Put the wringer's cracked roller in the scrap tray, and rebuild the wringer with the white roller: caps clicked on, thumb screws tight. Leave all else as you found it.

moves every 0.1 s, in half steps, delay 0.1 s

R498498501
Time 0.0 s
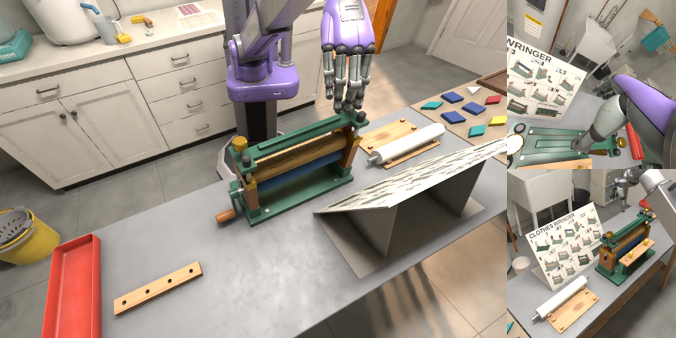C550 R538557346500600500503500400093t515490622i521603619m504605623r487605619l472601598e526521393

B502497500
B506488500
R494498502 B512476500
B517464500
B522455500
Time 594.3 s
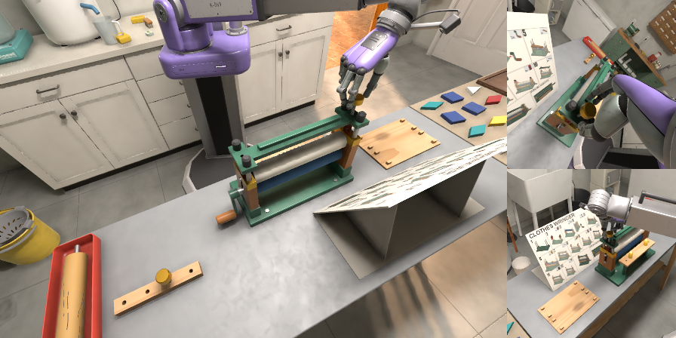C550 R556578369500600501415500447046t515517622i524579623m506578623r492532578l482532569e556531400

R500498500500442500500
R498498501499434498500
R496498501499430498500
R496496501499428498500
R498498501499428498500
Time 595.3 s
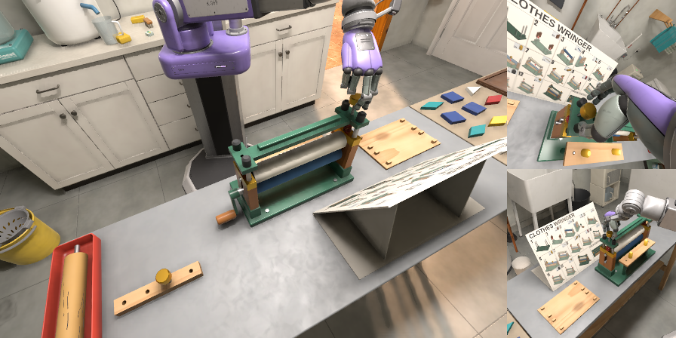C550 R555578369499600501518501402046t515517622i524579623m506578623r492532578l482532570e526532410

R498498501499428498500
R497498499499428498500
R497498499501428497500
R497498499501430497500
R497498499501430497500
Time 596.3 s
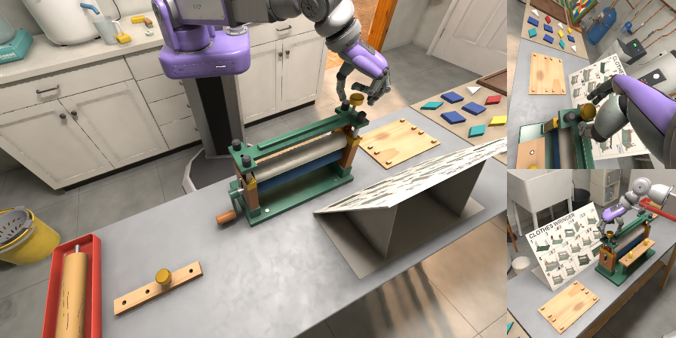C550 R555578369499600499598501482046t515517622i524579623m506578623r492532578l482532570e512532390

R498498501502448499500
R498498501502460499500
R496498501502472499500
R498498501502482499500
hold
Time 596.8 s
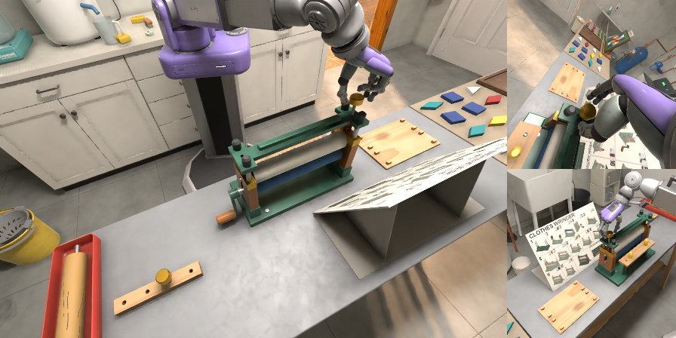C550 R555578369500600499597500525046t515517622i524579623m506578623r492532578l482532570e514532379

hold
hold
Rt500502500i500496500m500497500
Rt500506500i500493500m500493500
Rt500509500i500490500m500490500
Rt500510500i500490500m500489500
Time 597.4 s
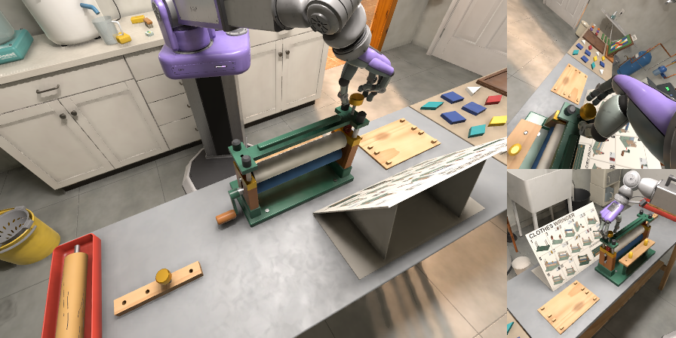C550 R555578369500600499596500528041t515519622i524575623m506575623r492532578l482532570e514532377

Rt500510500i500495500m500495500
Rt500497500i499494500m500499500
R499498503500504500500t500508497i499494499m500494498r500499498l500500499
R498498501503512501500t502520492i498489497m499488495r500499496l501499497
R498498501503524501500t502522492l501499496
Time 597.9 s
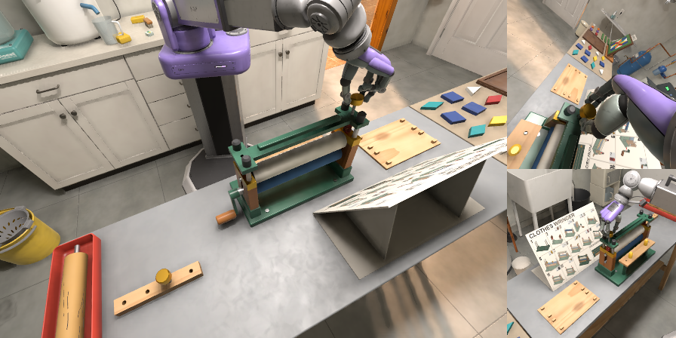C550 R555578369500600499596500527027t515524622i524566623m507567623r492532578l482532570e514532378

R496498501500534500500t502520493m499490496r500499496l502499496
R496498501500538500500t502521494i499490498m500489497r500499496l501499496
R496498501500540500500t503522493i499489498m500488496r500499496l501499496
R498498501500542500500t504524491i498487497m500486495r500499496l501499496
R498498501498542501500t504527489i497485496m499484493r500499496l501500497
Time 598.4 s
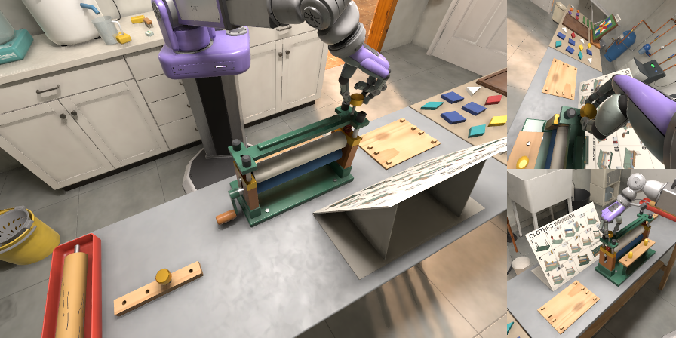C550 R555578369499600501600501499024t514527621i524565623m506567623r492530572l483530563e512532384

R498498501498542501500t505528488r500499496l501500498
R499498503497542499500t504525490i498487496m499486494r500499496l500500498
R496498501499540498500t503520493i498490497m500489496r500499496
R496498501500540500500t503521493i498489497m500488496r500500496l500501499
R498498501500540500500t503524491i498486497m500486495l500501499
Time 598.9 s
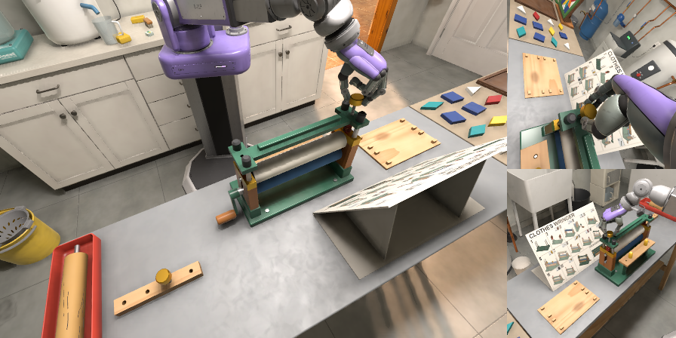C550 R555578369500600501591500460024t515527621i524566623m506567623r492528567l484530558e512532395

R496498501498542501500t504527490i498485496m500484494r500500497
R496498501498542501500t504528489i498484496
R496498501500542500500t504525490i498486496m500485494
R496498501500540500500t504528489i497484496m499483493
R498498501500540500500
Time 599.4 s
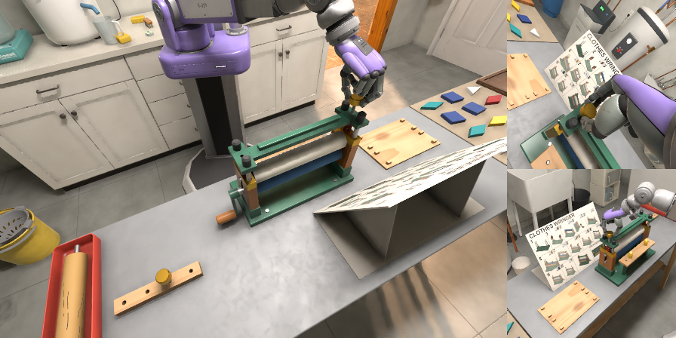C550 R555578369500600500573500431024t515527621i525565623m507567623r492528564l483531557e514532402

R498498501501540502500
R496500501501542502500t503524491i497486496m500486494
R496500501500542500500t503519493i498489497m500488495r499500498
R497500503500542500500t503521493i498488497
R497498503500540500500t503524491i498486496m499486494
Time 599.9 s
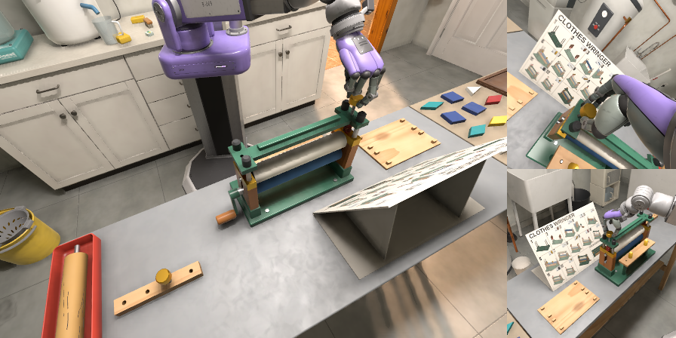C550 R555578368501600501543500410024t515527621i524566623m506566623r492528564l483531557e520532408

R497498503501540502500t503526490i498484496m499484494
R499500503501542502500t503527489i497483495m500483493
R499500503501542502500
R499500503500542500500
R499498503500540500500
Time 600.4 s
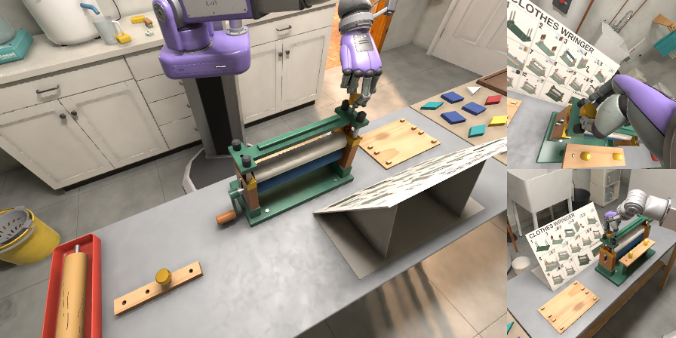C550 R555578368501600500504500400023t515527621i524565623m507566623r492528564l483531557e531532411

R499498503501540502500
R499500503501542502500
R499500503500542500500
R500500504502542499500
R500500504503540501500
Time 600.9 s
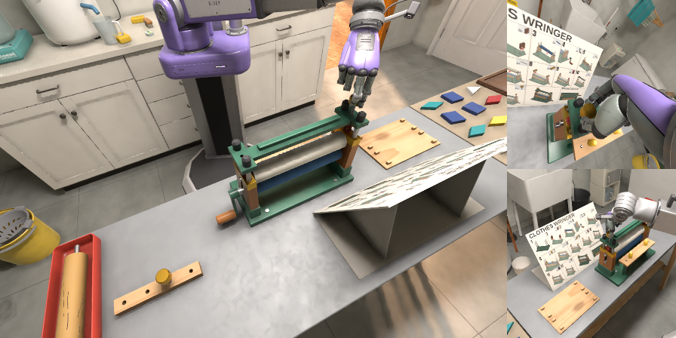C550 R555578368501600499468500405023t515527621i524565623m507566623r492528564l483531557e540532410

R498500505503540501500
R498500505500540500500
R497498503500540500500
R499498503503542501500
R499498503503542501500
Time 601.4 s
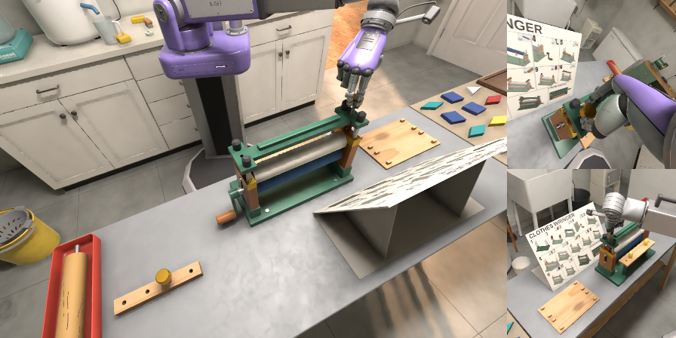C550 R555578368501600499439500421024t516527621i524566623m507566623r492528564l483531557e548532407

R499498503502540499500
R499500503502540499500
R499500503502538499500
R499500503502530499500
R499500503500518500500
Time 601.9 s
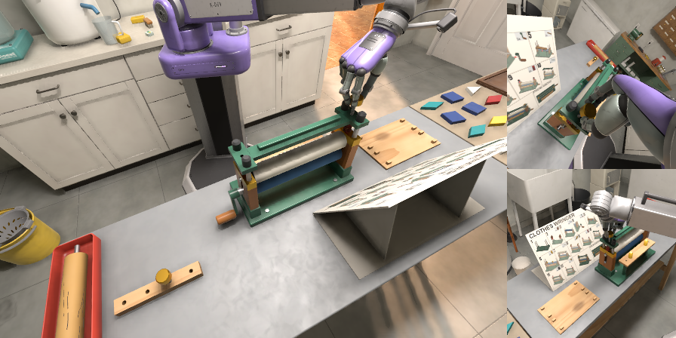C550 R555579368501600499415500448024t516527621i524565623m507566623r492528564l483531557e556532400

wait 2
Rt503521493i498488497m499487495
Rt501507498i499496499m500496498r500500499
R499498503502500499500t500499500i500501500m500501500r500499500l500499500
Rr499500500l499500500
Rt500499500r500501500l500501500
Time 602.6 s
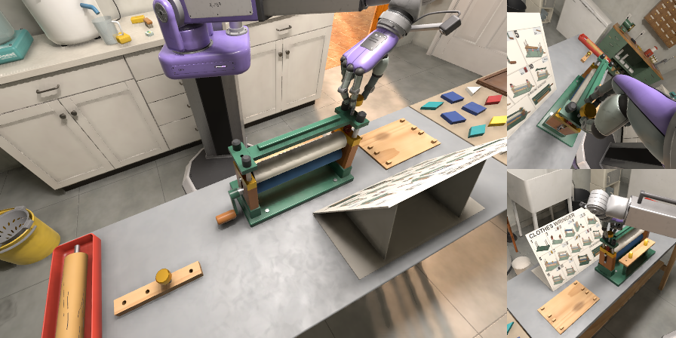C550 R555579369500600499411500455026t516526622i525567623m507568623r492528564l483531556e557532399

Rt500499500i499500500m500501500r500501500l501501500
Rt500497500i499502500m500503500l501500500
Rt499494500i499507500m500507500r500500503l500499504
Rt499492500i499511499m500509499r500499506l500499507
Ri500508499r500501509l500500506
Rt500497500i500503500m499503500l501500506
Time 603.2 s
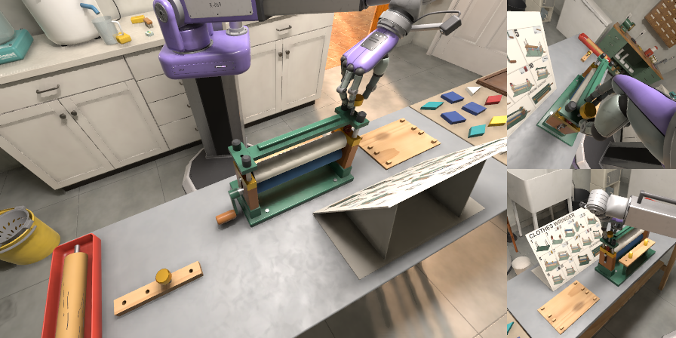C550 R555579369501600500411500455040t515520622i523575623m507575623r492528568l482530560e557532399

Rr499503506l500502507
R498498501500498500500r499502504l500502507
R498498501500492500500l499502504
R496498501503484501500r500500501l500501502
R496498501503474501500l500501502
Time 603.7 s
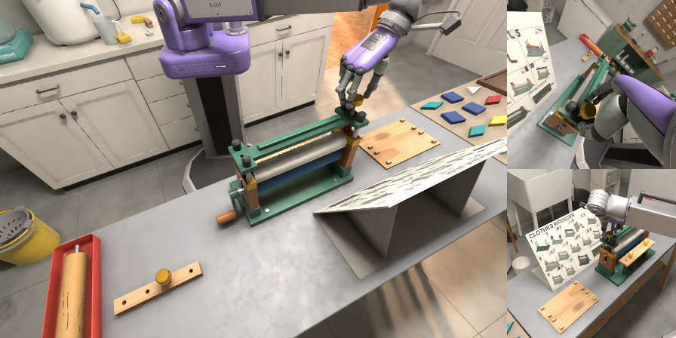C550 R556579369500600500412500453046t515517622i523578623m506579623r491531578l482532569e557532399

R498498501500464500500
R498498501499448498500l500500501
R498498501500436500500
R498498501500432500500
R498498501499430498500
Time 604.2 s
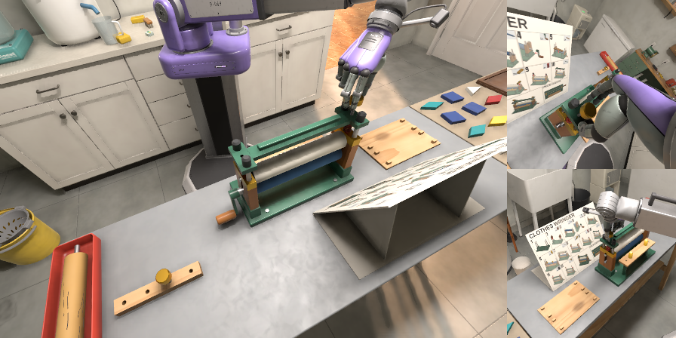C550 R555579369500600501436501424046t515517622i523578623m506579623r491531579l482532570e549532405

R496498500499428498500
R496498501499428498500
R496498501499430498500
R496498501499430498500
R496500501499428498500
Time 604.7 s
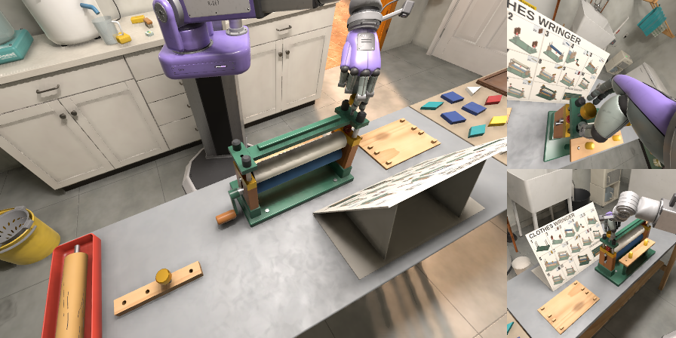C550 R555578369499600501493501400046t515517622i523578623m506579623r491531579l482532570e534532411

R498500501499428498500
R497498499499428498500
R497498499501430497500
R498498501501430497500
R498498501501430497500
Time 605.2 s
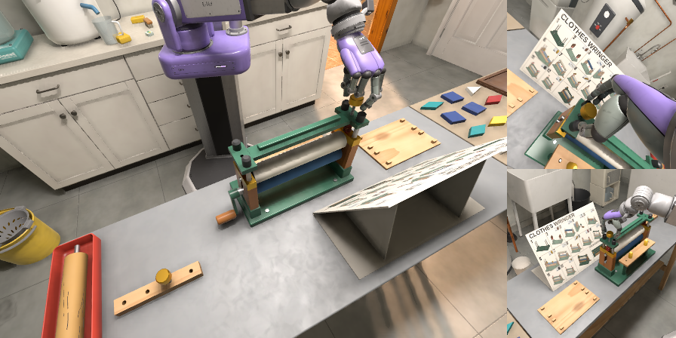C550 R555579369498600500554501416046t515517622i523578623m506579623r491531579l482532570e519533407

R497498499499428498500
R497498499500430500500
R498498501502430499500
R498496501502428499500
R497496499502428499500
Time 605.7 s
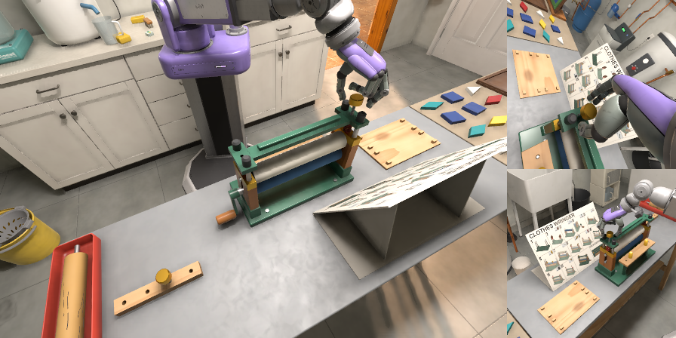C550 R555579369498600499593501463046t515517622i523578623m506579623r491531579l482532570e512532395

R497498499502430499500
R498498501504442499500
R498498501504454499500
R496498501502468499500
R496498501500476500500
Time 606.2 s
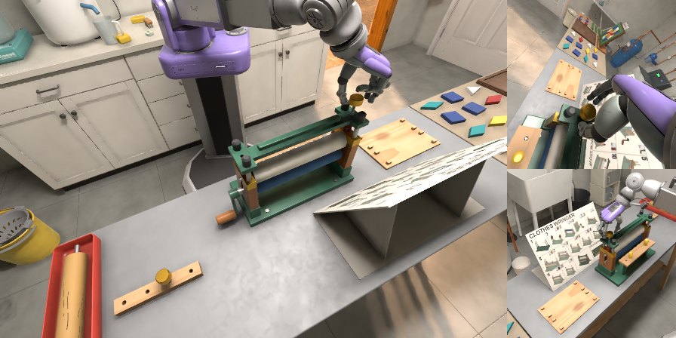C550 R555578368500600499598501520046t515517622i523578623m506579623r491531579l482532570e514532379

hold
hold
hold
Rt500503500i500497500m500496500
Rt500506500i500493500m500493500
Rt500509500i500490500m500490500
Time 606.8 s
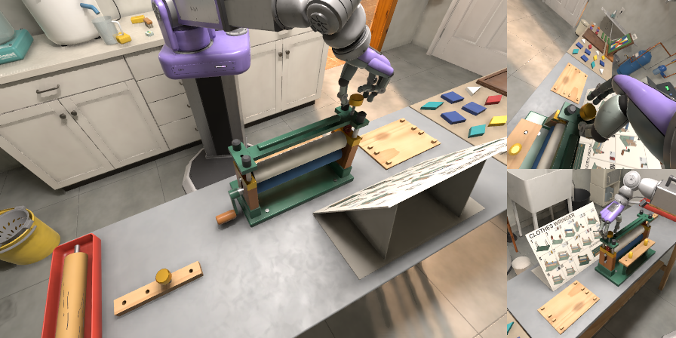C550 R555578369500600499596501527045t515517622i523577623m506578623r491531579l482532570e514532378

Rt500510500i500494500m500495500
Rt500508500i500494500m500495500
Rt500499500i500498500m500499500
Rt501512496i499492498m500493497r500500497l501500499
Rt503529488i498484496m500485494r500499496l501499496
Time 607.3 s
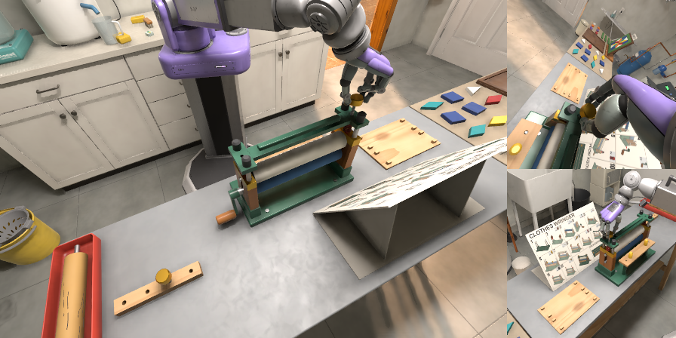C550 R555578369500600499596501527028t515525622i524567623m506568623r491531579l482532570e514532378

R498498501502504499500t505539480i498479493m499480491r500499496l502499496
R498498501504510499500r500499496l502499496
R498498501504522499500t505538481i497479494m499480492r500499496l502500496
R499498503502532499500t505535483i496480494m500482492r500499496l501499496
R499498503500538500500t505531486i496482495m501483494r500499496l501499496
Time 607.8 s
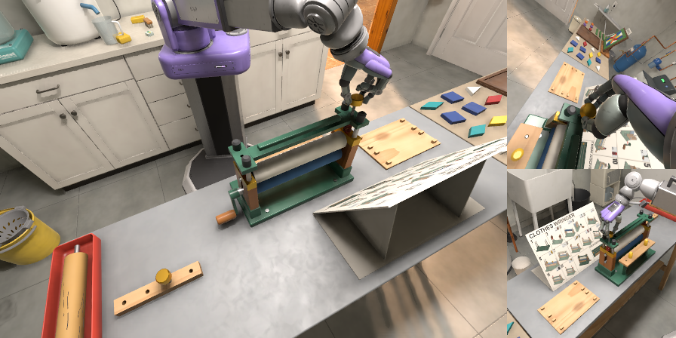C550 R555579368500600501599500517023t514528621i525565623m505566622r491530573l484531563e513532379

R499498503500540500500t504526490i497485496m501487495r500499496l500499496
R499498503500540500500t504521492i497488497m500489496r500499496
R499500503498540501500t504517495i498490498m499491497r500499496
R498500501498540501500t504514496i498492498m500493498r500500496l500501499
R498500501500540500500t503512496i498493498m500494498r500500496
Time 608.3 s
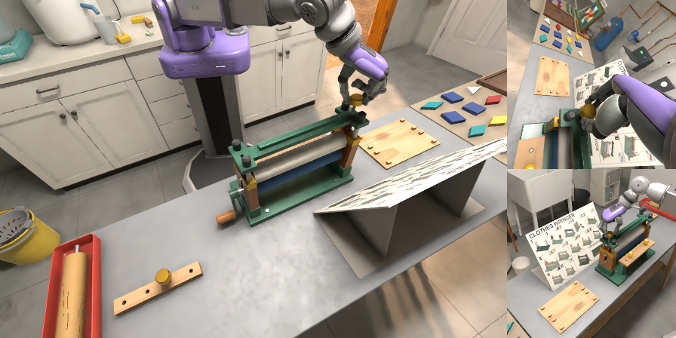C550 R555579369500600501598500482024t514527622i524566623m506566623r492528568l483530558e511532388

R496500501499540498500l500501499
R496500501497540499500t504518494i498490498m500492497r500500497
R497500503498540501500t505527490i498485496m500487495
R499498503500540500500t505532487i498482495m500484494
R499498503500540500500t505531487r500501498
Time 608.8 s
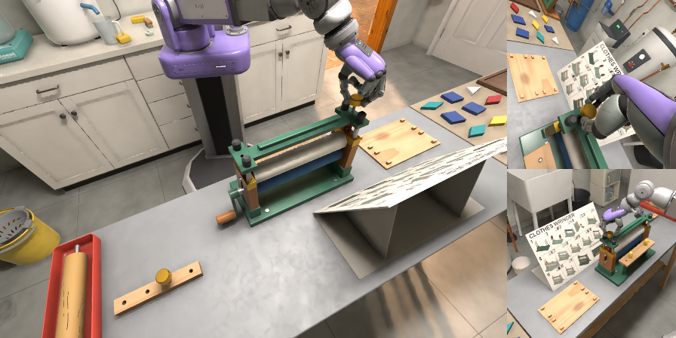C550 R555579369501600501584500446023t515527621i524566623m506566623r492528565l483531556e512533398

R499500503500540500500t505530487m500485494
R499500503500542500500t505527489i497484496m500486494
R499498503500540500500t505524491i497486496m499487495r500500498
R499500503500540500500t505522492i497487497m499488496
R498500501499540503500t505519493i497488497m500490496
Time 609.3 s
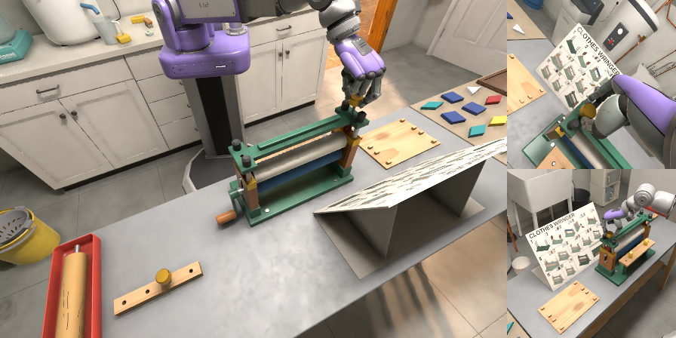C550 R555579369501600501563500422024t514527621i525565623m506566623r492529564l483531556e516533404

R498498501499542503500t505517495i498489498m500491497
R498498501500542500500t504516495i498490497m500492497
R499500503500540500500t504515495
R499500503500540500500t504515496i498491498
R499498503500540500500t503519494i498488497m500491497
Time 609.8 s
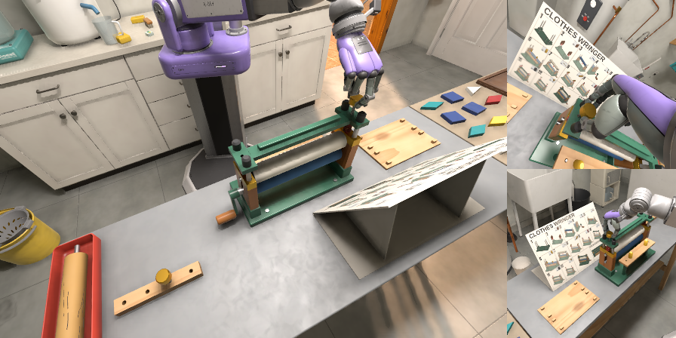C550 R555579369501600500531500405024t516527621i524566623m506566623r492529564l483531556e522533409

R501498502500540500500t504527490i497483496m500486495
R501498502501540502500
R501498502501540502500t505526490m500487495
R498498501500540500500t505523491i498485496
R499498503500540500500t504521493i498487497m500489496
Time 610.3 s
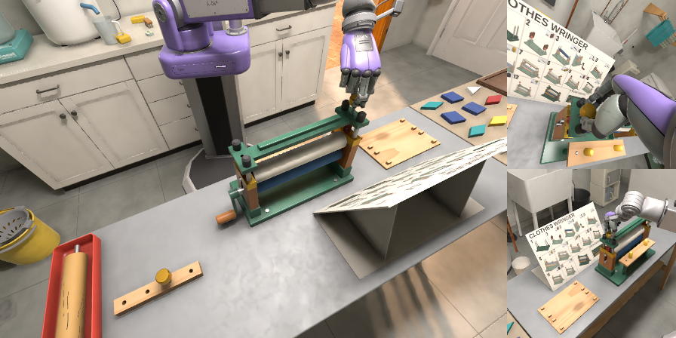C550 R555579369501600500493500400024t515527622i523566623m506566623r492529564l483531556e533533411

R497500503500540500500t504519494i498488497m500490497
R498500501501542502500t503517495i498488497m500491497
R498500501501536502500t503515495i498489497m501492497
R498500501501528502500t502514495
R498500501500518500500
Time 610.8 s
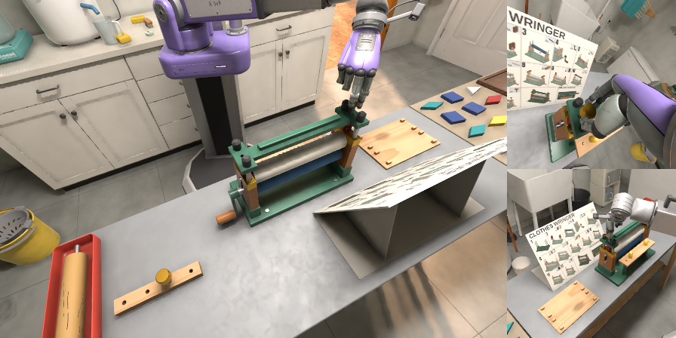C550 R555579369501600499464500407024t516527622i523566623m506566623r492529564l483531556e540532410

Rt503520493i498487497m500490496
Rt503526490i498485496m499488495
Rt504528489i498483496m499486495
Rm500486494
R498500501502504499500
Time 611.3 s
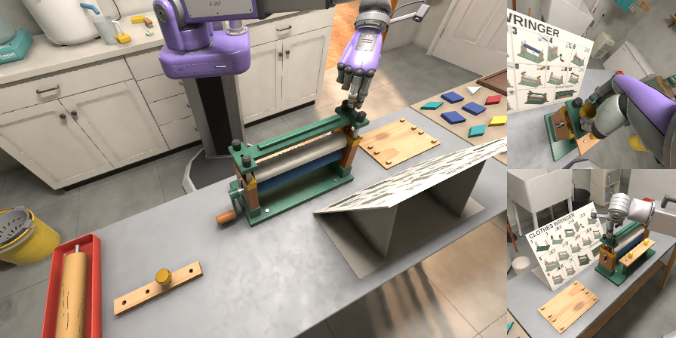C550 R555579369500600499458500409024t516527621i524566623m506566623r492529564l483531556e542533410

R498500501503512501500t503525491i497484496m500488495
R498500501503522501500t503522492i497486496m499489496
R498500501500530500500t503519494i498488497m499491497
R498500501500536500500t502517495i498489497m500492497
R498500501500538500500t502516495i498490497m500493497
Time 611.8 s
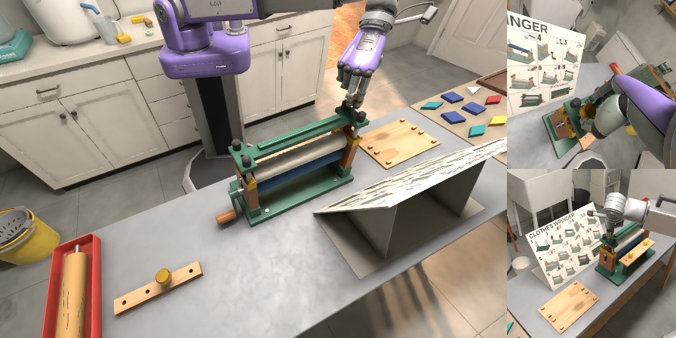C550 R555579369500600500444500417024t516527622i524566623m506566623r492529564l483531556e546532408

R498500501502538499500t502515496
R499500503502538499500t503519494i498488497m500491497
R499500503501538502500t503525490i498484496m500488495
R499500503501538502500t503529488i498482495m500486494
R499498503500534500500t503528489
